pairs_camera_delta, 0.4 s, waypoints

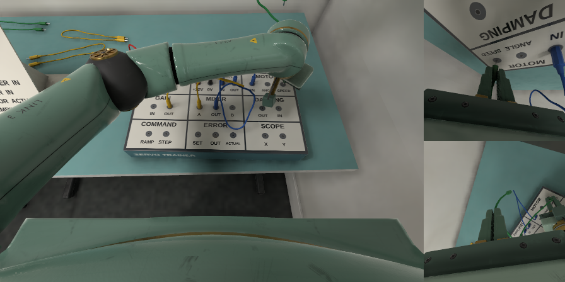R 149 -386 319, 6 -7 100, 59 81 2, 2. L 210 -179 524, 39 -8 92, -75 -60 27, 11. Base. Head 0 66. Camera 501, 0 -40 -91

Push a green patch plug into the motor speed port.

R: grip=-2 | L: position x=-1 y=+8 z=+17 rotation rx=-0.1 ry=+0.0 rz=+0.1 grip=-11 | base forward=+0 left=+0 turn_left=+0.0
